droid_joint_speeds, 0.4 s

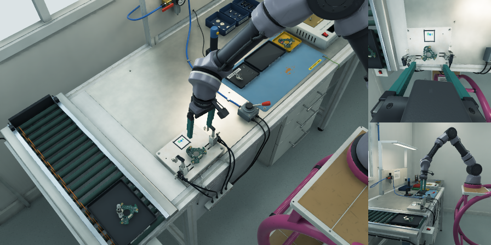R joints -19 35 13 110 -15 36 31, 695 189 993, 3 10 -99, -10 -99 -11, 72. Camera 226 644 1923, 46 -38 -81, -69 -73 -5

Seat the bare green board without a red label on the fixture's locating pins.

done
